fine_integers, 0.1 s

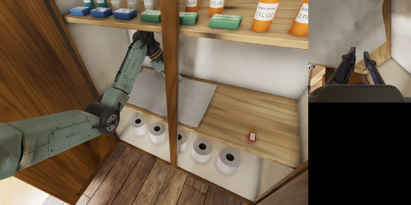R 609 -528 90, -30 -46 -83, 20 -89 42, 22. Camera 49 -303 563, 69 -13 -71, -28 -95 -10
60923,-52817,8998,26304,1771,-4783,2229

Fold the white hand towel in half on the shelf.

62846,-50778,8598,26808,-239,-3900,2821
